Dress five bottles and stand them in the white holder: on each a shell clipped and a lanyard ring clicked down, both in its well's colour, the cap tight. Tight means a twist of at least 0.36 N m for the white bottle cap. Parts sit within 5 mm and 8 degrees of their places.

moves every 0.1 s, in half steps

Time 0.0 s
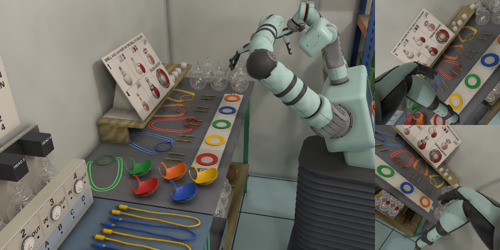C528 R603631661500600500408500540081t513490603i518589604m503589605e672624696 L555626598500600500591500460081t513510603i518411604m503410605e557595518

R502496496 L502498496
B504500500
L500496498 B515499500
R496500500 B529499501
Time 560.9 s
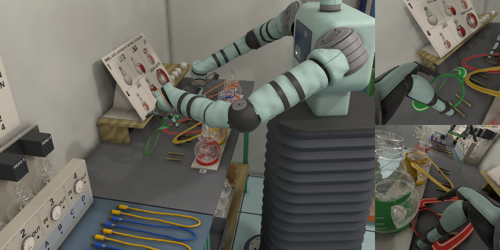C528 R516688629535591480442504419081t513489603i518588605m504632582e577615664 L480656548531589534580495440081t510499606i523421607m504371585e537612467

R502530498
R502534496
R502528496
R502524496
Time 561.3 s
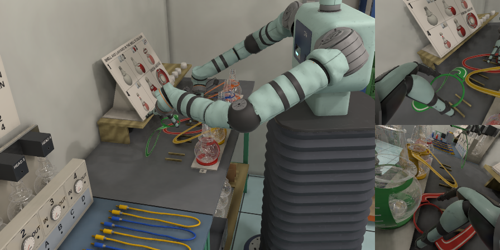C528 R516695629535591480442504419081t513489603i518588605m504632582e575620661 L480657548531589534580495440081t510499606i523421607m504371585e537612467

R502520496
R502514496
R502510498
hold
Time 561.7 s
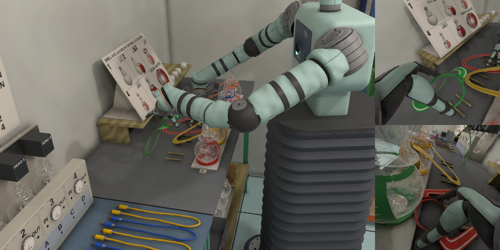C528 R516699629535591480442504419081t513489603i518588605m504632582e574622658 L480656548531589534580495440081t510499606i523421607m504371585e537612467

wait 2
Rt498501500i500503499
Rt497511503i501494502
Rt495512503i502493502
Rt496512502i503493502
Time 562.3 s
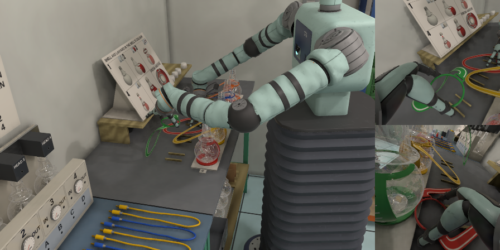C528 R516700629535591480442504419081t511494604i518587605m504632582e574622658 L480657548531589534580495440081t510499606i523421607m504371585e537612467

Rt498513502i502493502
Rt499514502i502493502
Rt501512502i502493502
Rt503510502
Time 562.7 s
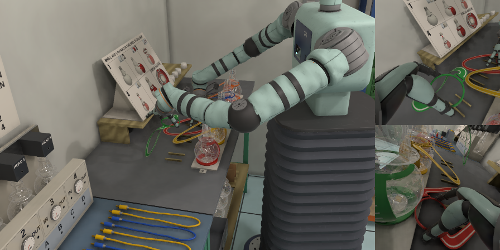C528 R516699629535591480442504419081t507503606i523584606m504632582e574622658 L480656548531589534580495440081t510499606i523421607m504371585e537612467

Rt505509502i500492502
R502498496
Ri498492502
R502498498
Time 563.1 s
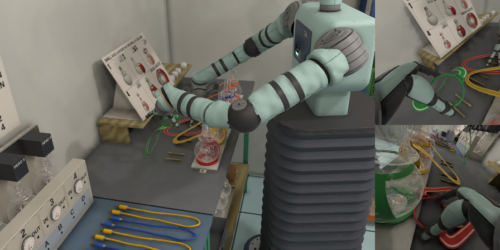C528 R516699629535591480442504419081t510502606i524583606m504632582e574622658 L480657548531589534580495440081t510499606i523421607m504371585e537612467

hold
hold
R500494500
R496490502
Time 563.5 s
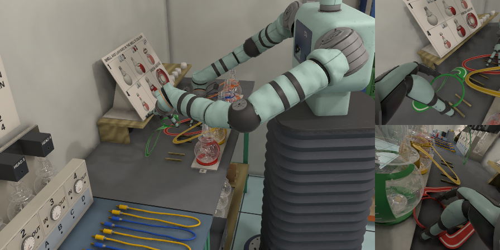C528 R516699629535591480442504419081t510502606i523583606m504632582e574622658 L480657548531589534580495440081t510499606i523421607m504371585e537612467

R492486503
R490484503
R490478505
R490474507
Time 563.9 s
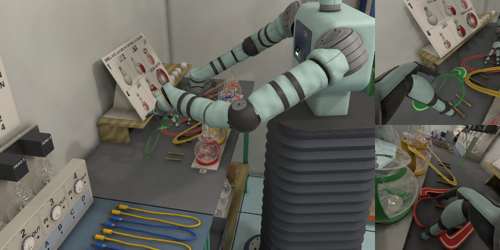C528 R513696630535591480442504419081t511502606i523583606m504632582e573621658 L480657548531589534580495440081t510499606i523421607m504371585e537612467

R492472507
R492468507
R492464507
R494462506
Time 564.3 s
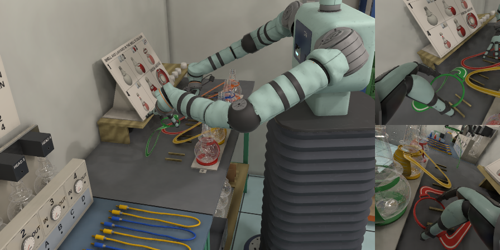C528 R511690633535592480442504419081t511502606i523583606m504632582e572618660 L480657548531589534580495440081t510499606i523421607m504371585e537612467

R498460502498500500500
R498460500
R500474498
hold
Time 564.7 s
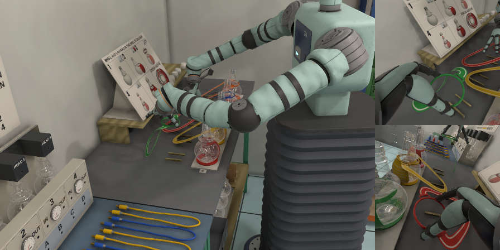C528 R510683633535591479442504419081t511502606i523583606m504632582e573614663 L480656548531589534580495440081t510499606i523421607m504371585e537612467

R502496498
hold
R502494498
R502480496 L502496492
R502464496e499478514 L503494486500498500500
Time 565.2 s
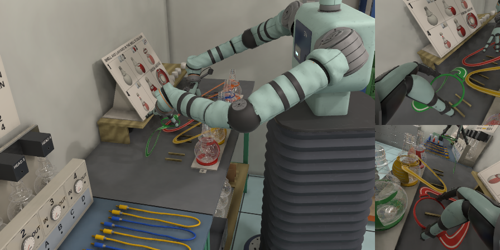C528 R510682633535591479442504419081t511502606i523583606m504632582e573613663 L480657548531589534580495440081t510499606i523421607m504371585e537612466

R500454494 L501494484502498498500
R500448494 L501494482502498498500
R500440494 L501492480
R500436494 L501494478
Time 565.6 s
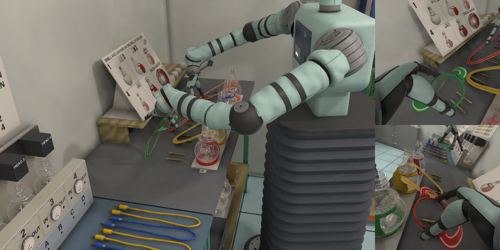C528 R509671632535591479442504419081t511502606i523583606m504632582e574607667 L480656544531588536581495441081t510499606i523421607m504371585e538612463

R500430494 L502494476500500498500
R501426492 L500492474500498498500
R502424492500502500500 L500492472
R501424490500504502500 L500492470
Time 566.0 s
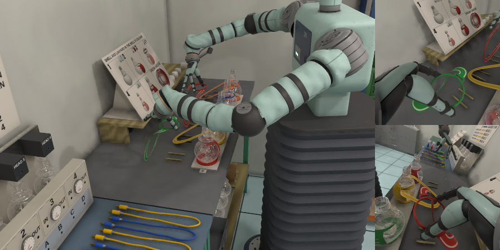C528 R509655631534592479441504419081t511502606i523583606m504632582e576598671 L479655538532588536581494442081t510499606i523421607m504371585e539612460

R496438476500512504500 L500492468502500498500
R493456457498520504500 L500492470502498498500
R489474445498522504500 L500492470
R490486437500522504500 L502492470
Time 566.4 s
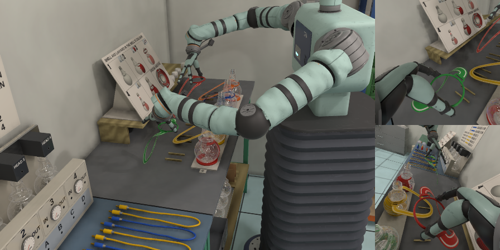C528 R507645623529592475431502428081t511502606i523583606m504632582e577593673 L479653532532587537582494443081t510499606i523421607m504371585e540611455

R490492437500518502500 L500492468500500498500
R492494439500516500500e480496493 L498492468
R494496441500514500500 L500492470502498500500
R496496444500512500500 L500492470
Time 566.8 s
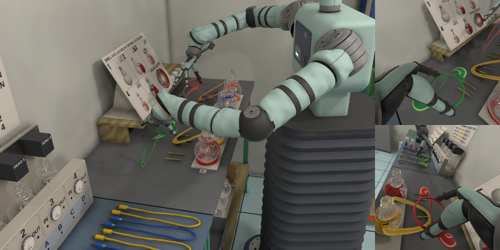C528 R504645609525593472422502437081t511503606i523583606m504632582e574592671 L478652525532587538582494443081t510499606i523421607m504371585e542611452

R495494446500510500500 L500492470500500498500
R495494446500510500500 L500492470500500498500
R493496445500510498500 L500490470
R491496445500510500500 L502492470500498498500
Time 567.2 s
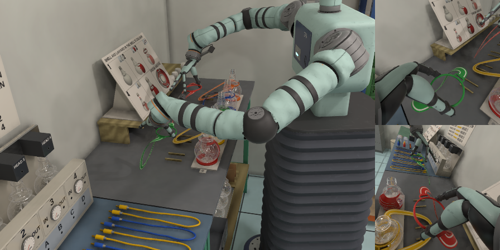C528 R503644597524592470418503443081t511503606i523583606m504632582e568593668 L478651519533586538582493444081t510499606i523421607m504371585e544610448

R492498443500508500500 L502492472
R492500441502508500500 L500492474
R492500439502508500500 L500492476
R492502435500508502500 L500492476502498500500
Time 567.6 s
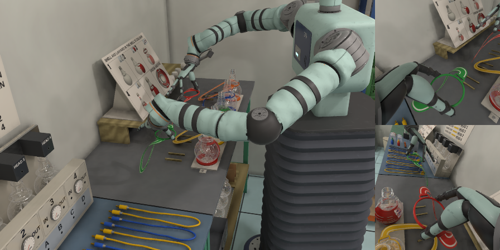C528 R500645586523593470415504448081t511503606i523583606m504632582e561596663 L477650514533586538583493444081t510499606i523421607m504371585e545609446

R492504433500508504500 L501494478
R494508432500508504500 L501494480500500498500
R500510436500508504500 L501494480500500498500
R505512444498508504500 L501494482
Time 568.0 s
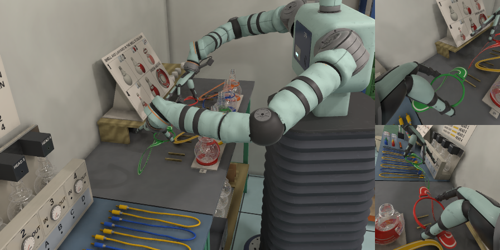C528 R498647569519593468411502454081t511503606i523583606m504632582e553600655 L477649508534585540583493445081t510499606i523421607m504371585e546608444

R517512453498506504500 L501494484
R528512464500504504500 L501494486500498500500
R534514468500502504500 L503494488
R536514470 L503494490
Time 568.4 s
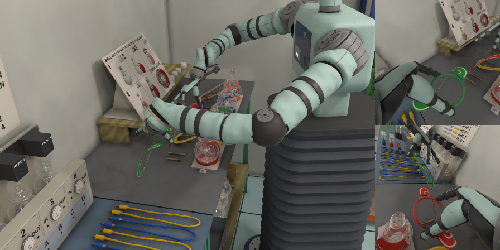C528 R502650561515593467410500457081t511503606i523583606m504632582e552606651 L477649505534585540584492446081t510499606i523421607m504371585e547608442

R536514472 L501494490502500498500
R534514474 L501496492502498498500
R530512476
R527508480
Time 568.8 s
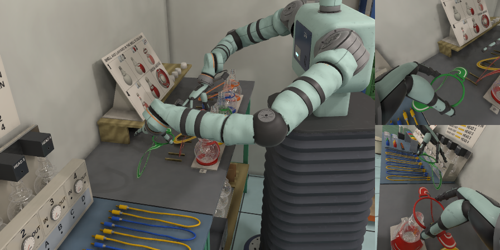C528 R510654554515593467410499457081t511503606i523583606m504632582e552612648 L476649503534585541584492446081t510499606i523421607m504371585e547608442

R523506483 L504496500
R519504485
R512502493 L502496500
R506500498
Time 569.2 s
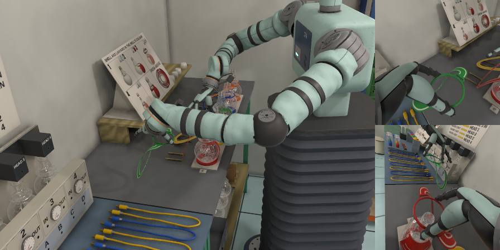C528 R514656551515593467410499457081t511503606i523583606m504632582e553614646 L477648503534585541584492446081t510499606i523421607m504371585e547608441

hold
hold
hold
hold
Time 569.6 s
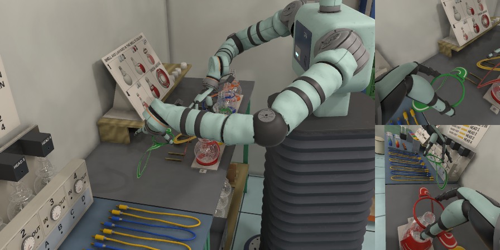C528 R514656551515593467410499457081t511503606i523583606m504632582e553615646 L476648503534585541584492446081t510499606i523421607m504371585e547608441

R502498502 L504498502
R502498504
R502498504
L502496502
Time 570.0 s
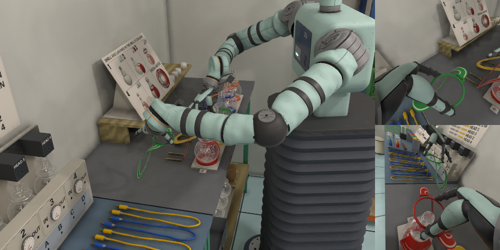C528 R514656551515593467410499457081t511503606i523583606m504632582e553614647 L477649503534585541584492446081t510499606i523421607m504371585e547608441

hold
hold
hold
hold
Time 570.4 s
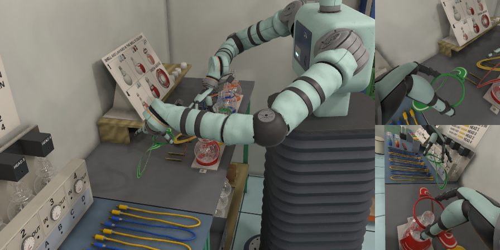C528 R514656551515593467410499457081t511503606i523583606m504632582e553614647 L477648504534585541584492446081t510499606i523421607m504371585e547608442

hold
R502506502498500504500
R502516502498500506500
R502524502
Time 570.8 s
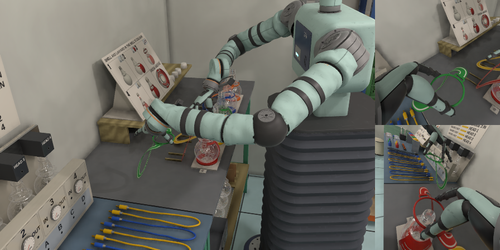C528 R514659552513593466410497457081t511503606i523583606m504632582e554616647 L477648504534585541584492446081t510499606i523421607m504371585e547608442

R502530502
R504534500
R502534500500502502500
R502530500
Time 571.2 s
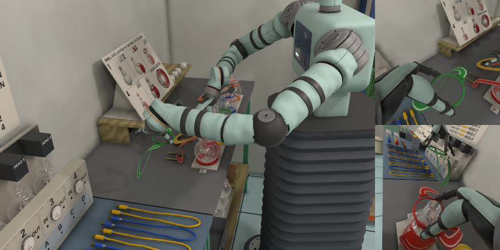C528 R514667552512593466409496458081t511503606i523583606m504632582e557621646 L477648504534585541584492446081t510499606i523421607m504371585e547608442

R502528502
R502524500
R504522500
R504516500
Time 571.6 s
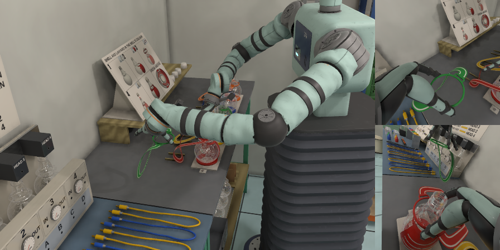C528 R514673552512593466409496458081t511503606i523583606m504632582e559624645 L477648504534585541584492446081t510499606i523421607m504371585e547608442

R502512502
R502508502
R502506500
R502506500
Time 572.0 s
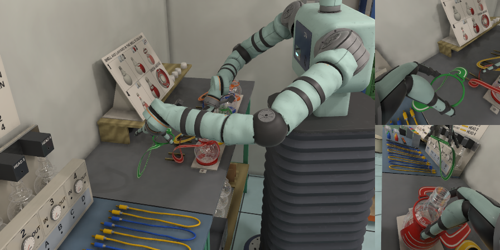C528 R514675552512593466409496458081t511503606i523583606m504632582e560625644 L477648504534585541584492446081t510499606i523421607m504371585e547608442

R502504500
R502504500
R502504500
R502504500
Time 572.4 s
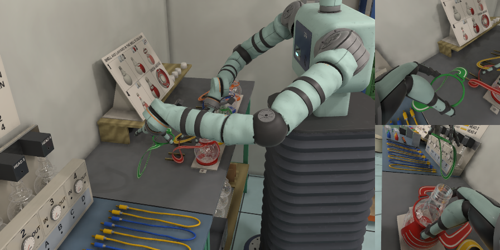C528 R514677552512593466409496458081t511503606i523583606m504632582e560626644 L477648504534585541584492446081t510499606i523421607m504371585e547608442

R502502500
R502500500
hold
hold
R502500502
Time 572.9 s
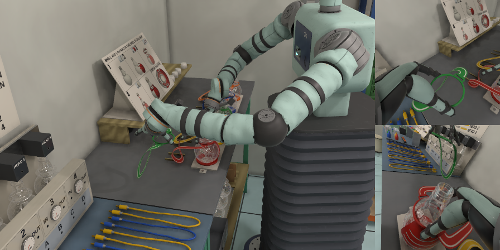C528 R514677552512593466409496458081t511503606i523583606m504632582e560627644 L477648504534585541584492446081t510499606i523421607m504371585e547608442

R502504502
R502506500
R502506500
R502508500t498509501
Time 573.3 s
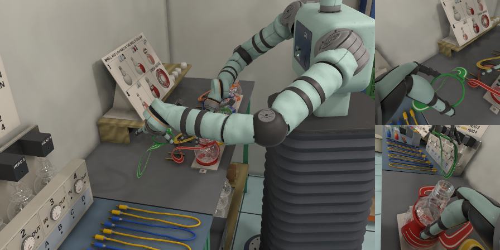C528 R514678552512593466409496458081t512503606i523583606m504632582e561627643 L477648504534585541584492446081t510499606i523421607m504371585e547608442

R502498500t496510501
Rt495511501
R500498500
Rt499510501
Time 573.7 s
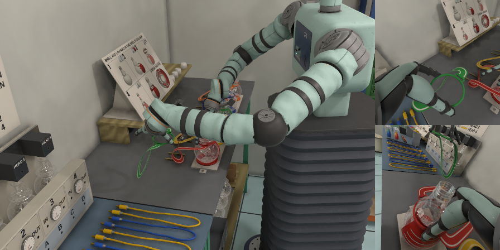C528 R514678552512593466409496458081t508503606i523582606m504632582e561627643 L477648504534585541584492446081t510499606i523421607m504371585e547608442

Rt502510501
Rt504509501
R502500500500500500500t506509502
R502502500502500498500t507508502
